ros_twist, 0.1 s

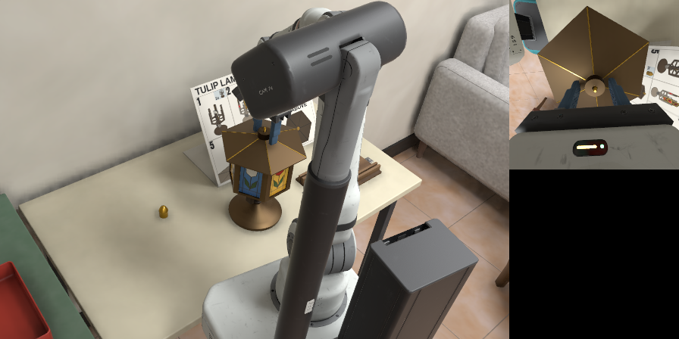R 431 -84 1027, 0 0 -100, 98 18 0, 52. Base. Camera -428 477 1826, 63 -40 -67, -47 -88 8

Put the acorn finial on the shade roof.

twist: {linear: {x: -0.008, y: 0.004, z: 0.089}, angular: {x: 0.00, y: 0.00, z: 0.00}}
gripper: {position: 0.052}
cmd_vel: {linear: {x: 0.000, y: 0.000}, angular: {z: 0.00}}
